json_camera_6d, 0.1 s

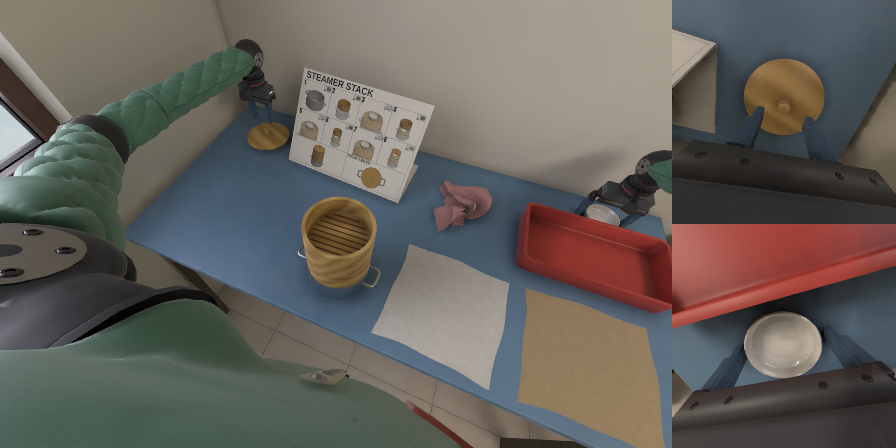R 803 -19 907, 1 57 82, -91 -35 25, 107. L -259 -381 1058, 1 57 82, -90 -35 25, 55. Base. Head 25 55. Camera 754, 0 -57 -82
{"right": {"position": [0.803, -0.019, 0.907], "rotation": [-0.425, 0.746, -0.513, -0.905, -0.345, 0.248], "gripper": 0.107}, "left": {"position": [-0.259, -0.381, 1.058], "rotation": [-0.428, 0.745, -0.511, -0.904, -0.348, 0.249], "gripper": 0.055}, "base": [0.000, 0.000, 0.000], "head": [0.435, 0.959]}

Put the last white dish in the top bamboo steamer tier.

{"right": {"position": [0.804, -0.019, 0.906], "rotation": [-0.425, 0.750, -0.507, -0.905, -0.347, 0.245], "gripper": 0.104}, "left": {"position": [-0.259, -0.381, 1.057], "rotation": [-0.428, 0.745, -0.511, -0.904, -0.348, 0.249], "gripper": 0.055}, "base": [0.000, 0.000, 0.000], "head": [0.434, 0.959]}
